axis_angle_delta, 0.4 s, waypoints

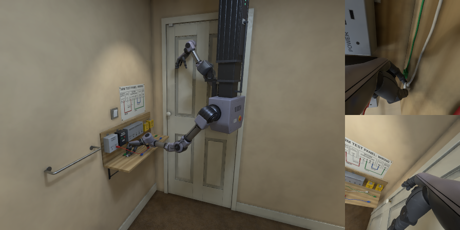R 514 -74 1561, 0 0 -100, 100 0 0, 96, tips 15 -12 123, 26 105 124, 5 106 125, -16 106 122, -40 102 103. L 630 498 839, -10 74 -67, -95 -27 -16, 1, tips 13 -35 124, 22 -59 125, 5 -44 68, -11 -40 60, -27 -37 55. Base. Camera -590 1329 1532, 64 -73 -24, -76 -65 0

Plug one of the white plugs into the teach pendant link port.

left position: -0.2 0.0 0.8; rotation: 0.00 0.00 -1.00 3.5; gripper: 0.0; thumb: 0.5 -1.5 -0.5; index: -0.1 1.5 -0.6; middle: 0.0 0.0 -0.4; ring: 0.0 -0.1 -0.3; little: 0.0 -0.1 -0.3
base: 0.0 0.0 0.0
